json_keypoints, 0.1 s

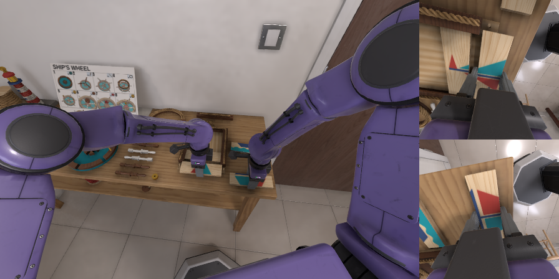R 381 -243 14, 0 0 -100, -95 31 0, 49. L 467 -59 32, 0 0 -100, -94 33 0, 49. Base. Camera 127 -17 593, 64 -15 -75, -22 -98 0
{"right": {"points": [381.3, -243.6, 134.4, 413.8, -254.1, 14.3, 348.3, -232.6, 14.5]}, "left": {"points": [466.8, -58.8, 152.0, 434.1, -47.4, 32.0, 499.2, -70.0, 31.9]}, "base": [0.0, 0.0, 0.000]}

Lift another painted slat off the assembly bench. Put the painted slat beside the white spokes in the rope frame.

{"right": {"points": [381.4, -243.7, 134.5, 409.1, -252.5, 14.4, 353.1, -234.1, 14.6]}, "left": {"points": [466.7, -58.8, 143.4, 438.9, -49.1, 23.4, 494.6, -68.4, 23.4]}}
